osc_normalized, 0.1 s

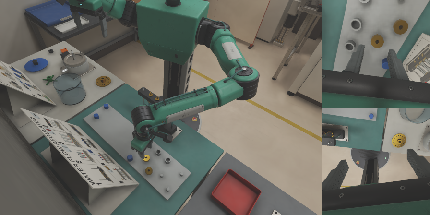R 472 -170 410, 0 0 -100, 0 -100 0, 110. L 690 168 79, -1 0 -100, 99 -11 -1, 44. Camera 1052 388 826, -60 -26 -75, -42 91 2

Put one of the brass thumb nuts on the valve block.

[0.000, 0.000, 0.000, 0.000, 0.000, 0.000, -1.00, -0.001, 0.002, -0.053, 0.000, 0.000, 0.000, 0.21]
